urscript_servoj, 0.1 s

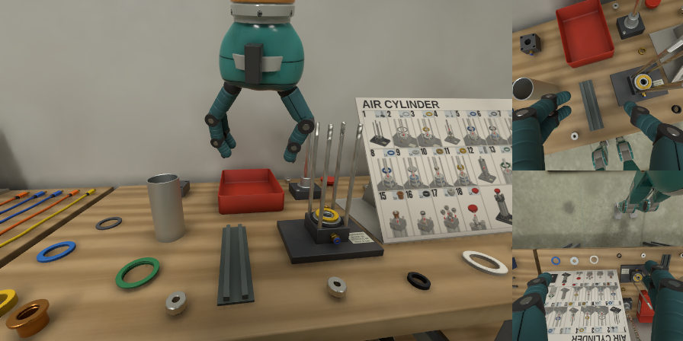R joints 17 143 -3 105 -37 85 102, 309 -392 356, 0 0 -100, 0 100 0, 126, tips 0 -75 146, 12 74 147, -12 74 147. L joints 121 30 -97 96 -90 66 -19, 476 -59 187, 41 -5 -91, -33 -94 -10, 75, tips 0 46 146, 12 -45 147, -12 -46 147. Torso joints 487. Base. Head -9 17. Camera 200 -14 240, 94 -14 -30, -15 -99 0
servoj([0.2890, 2.5018, -0.0475, 1.8358, -0.6406, 1.4833, 1.7756]) # right
rq_move(0) # right
set_thumb([0.000, -0.075, 0.146]) # right
set_index([0.012, 0.074, 0.147]) # right
set_middle([-0.012, 0.074, 0.147]) # right
servoj([2.1067, 0.5300, -1.6877, 1.6767, -1.5729, 1.1509, -0.3232]) # left
rq_move(104) # left
set_thumb([0.000, 0.046, 0.146]) # left
set_index([0.012, -0.045, 0.147]) # left
set_middle([-0.012, -0.046, 0.147]) # left
set_torso([0.487])
set_base([0.000, 0.000, 0.0000])
set_head([-0.1510, 0.3003])

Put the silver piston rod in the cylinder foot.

servoj([2.0457, 0.6062, -1.6303, 1.5275, -1.3636, 1.2405, -0.6904]) # left
set_base([0.000, 0.000, 0.0001])
set_head([-0.1526, 0.3002])
